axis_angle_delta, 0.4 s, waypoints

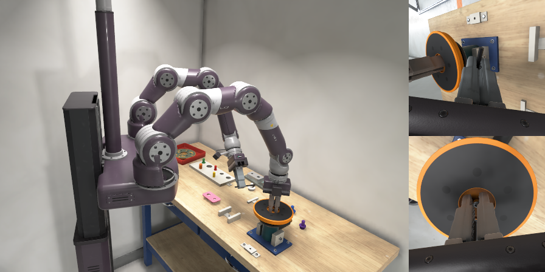R 506 -142 147, 0 0 -100, 90 -45 0, 9. L 432 1 174, 0 -71 -71, 0 71 -71, 5. Base. Camera -33 -990 787, 27 90 -35, 96 -27 4

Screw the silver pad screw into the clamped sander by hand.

right position: 0.0 0.0 -0.1; rotation: 0.00 -0.01 -1.00 43.7; gripper: 2.4
left position: 0.0 0.0 0.0; gripper: 0.0
base: 0.0 0.0 0.0
